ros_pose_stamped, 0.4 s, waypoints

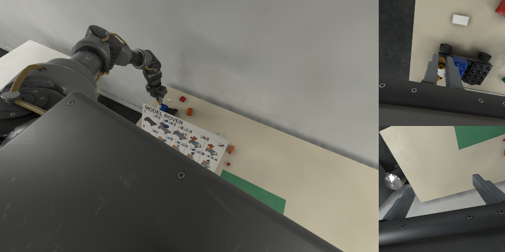R 358 -479 549, 0 0 -100, 0 100 0, 110. L 506 502 73, -1 0 -100, 12 -99 0, 14. Base. Head 32 62. Camera 106 33 831, 40 25 -88, 53 -85 0
right_pose: {position: {x: 0.3580, y: -0.4788, z: 0.5486}, orientation: {x: 0.000, y: -1.000, z: -0.001, w: 0.000}}
right_gripper: {position: 0.1100}
left_pose: {position: {x: 0.5059, y: 0.5025, z: 0.0729}, orientation: {x: 0.998, y: 0.059, z: -0.003, w: 0.002}}
left_gripper: {position: 0.0143}
base: {forward: 0.0000, left: 0.0000, turn_left: 0.000}
head: {pan: 0.557, tilt: 1.080}

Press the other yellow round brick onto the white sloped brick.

right_pose: {position: {x: 0.3571, y: -0.4779, z: 0.5494}, orientation: {x: 0.000, y: -1.000, z: -0.001, w: 0.000}}
left_pose: {position: {x: 0.5043, y: 0.5030, z: 0.0609}, orientation: {x: 0.998, y: 0.059, z: -0.002, w: 0.002}}
left_gripper: {position: 0.0003}
base: {forward: -0.0001, left: 0.0000, turn_left: 0.000}
